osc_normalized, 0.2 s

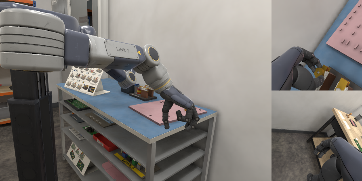R 492 -240 175, 1 0 -100, 100 0 1, 49, tips 15 14 125, 24 79 126, 6 78 125, -10 40 66, -21 40 60. L 458 626 111, 0 1 -100, -97 -25 -1, 16, tips 17 -32 123, 24 -64 125, 5 -62 124, -10 -40 63, -21 -39 57. Base. Camera 366 -797 428, -2 97 -25, 100 3 4

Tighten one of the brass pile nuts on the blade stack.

[0.000, 0.000, 0.000, 0.000, 0.000, 0.000, -0.02, 0.000, 0.000, 0.000, 0.000, 0.000, 0.000, 0.000, 0.000, 0.000, 0.000, 0.000, 0.000, 0.000, 0.000, 0.000, -0.002, 0.004, 0.002, 0.000, -0.002, -0.641, 0.98, -0.006, 0.024, 0.016, 0.001, -0.006, 0.003, 0.001, 0.000, 0.009, 0.000, 0.000, -0.008, 0.003, 0.000, -0.008, 0.000, 0.000, 0.000]
